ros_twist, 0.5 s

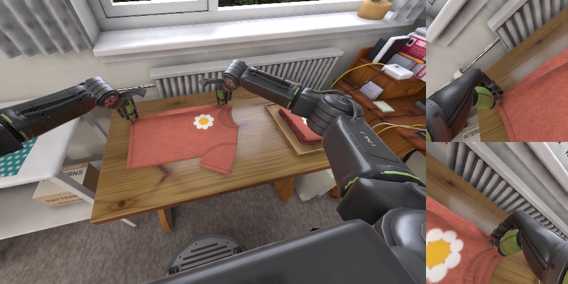R 663 -197 40, 2 0 -100, 100 -2 2, 0, tips 15 32 124, 21 47 125, 5 48 126, -12 47 122, -28 49 109. L 661 173 39, 2 0 -100, -100 1 -2, 0, tips 15 -39 125, 22 -52 126, 3 -48 125, -12 -47 122, -28 -49 109. Base. Head -14 52. Camera 97 -19 507, 60 -15 -79, -25 -97 0

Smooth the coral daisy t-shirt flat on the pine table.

right_twist: {linear: {x: 0.038, y: -0.001, z: -0.019}, angular: {x: 0.00, y: 0.00, z: 0.00}}
right_gripper: {position: 0.000}
right_thumb: {thumb_x: 0.000, thumb_y: 0.000, thumb_z: 0.000}
right_index: {index_x: 0.000, index_y: 0.000, index_z: 0.000}
right_middle: {middle_x: 0.000, middle_y: 0.000, middle_z: 0.000}
right_ring: {ring_x: 0.000, ring_y: 0.000, ring_z: 0.000}
right_little: {little_x: 0.000, little_y: 0.000, little_z: 0.000}
left_twist: {linear: {x: 0.039, y: 0.000, z: -0.019}, angular: {x: 0.00, y: 0.00, z: 0.00}}
left_gripper: {position: 0.000}
left_thumb: {thumb_x: 0.000, thumb_y: 0.000, thumb_z: 0.000}
left_index: {index_x: 0.000, index_y: 0.000, index_z: 0.000}
left_middle: {middle_x: 0.000, middle_y: 0.000, middle_z: 0.000}
left_ring: {ring_x: 0.000, ring_y: 0.000, ring_z: 0.000}
left_little: {little_x: 0.000, little_y: 0.000, little_z: 0.000}
cmd_vel: {linear: {x: 0.000, y: 0.000}, angular: {z: 0.000}}
head: {pan: 0.00, tilt: 0.00}
